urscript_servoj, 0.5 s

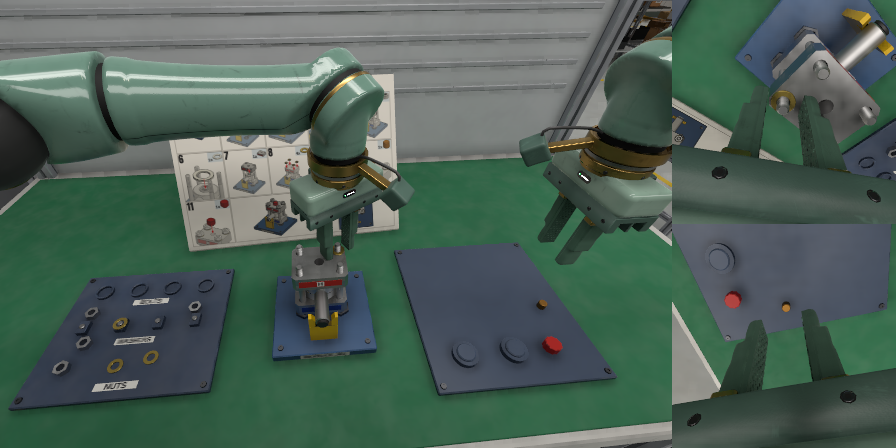R joints 125 59 -105 110 -113 111 -81, 469 -295 142, 0 0 -100, 100 8 0, 30. L joints 114 10 -98 86 -109 103 -103, 499 -3 111, 0 0 -100, -58 82 0, 27. Torso joints 260. Base. Camera 183 0 434, 75 0 -67, 0 -100 0
servoj([2.1826, 1.0326, -1.8389, 1.9216, -1.9676, 1.9371, -1.4183]) # right
rq_move(186) # right
servoj([1.9932, 0.1705, -1.7169, 1.4949, -1.8937, 1.7931, -1.7906]) # left
rq_move(193) # left
set_torso([0.260])
set_base([0.000, 0.000, 0.0000])

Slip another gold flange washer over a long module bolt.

servoj([2.1825, 1.0314, -1.8387, 1.9215, -1.9676, 1.9372, -1.4175]) # right
servoj([2.0653, 0.1875, -1.6983, 1.4939, -1.8542, 1.8508, -1.8343]) # left
